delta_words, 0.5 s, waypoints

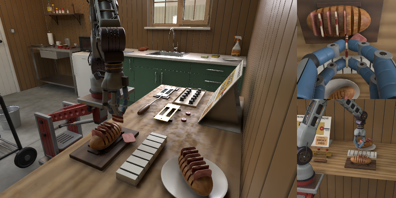R -116 292 610, 0 100 0, 45 0 89, 0, tips 18 -7 147, 18 9 147, -18 8 147, -18 -8 147. Camera 446, 0 37 93, 100 -1 0

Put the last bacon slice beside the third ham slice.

R left 28 down 7 away 30 tipaway 0t500508496i500489495m500490496r500509496
